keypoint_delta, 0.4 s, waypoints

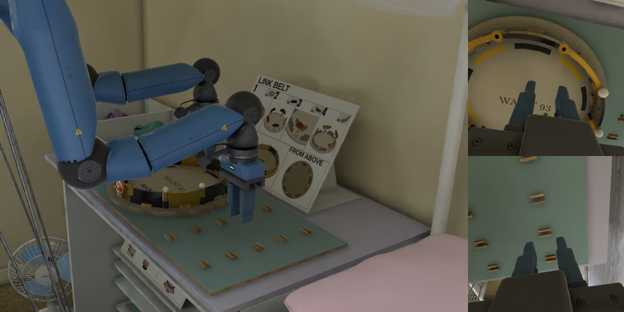R 25 536 1114, 0 100 0, 56 0 -83, 30. L -65 545 1497, 1 100 0, 56 -1 -83, 30. Base. Camera 648, 1 34 94, 100 -2 0

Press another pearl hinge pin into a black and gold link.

R500500500 L416501616499500501499499501
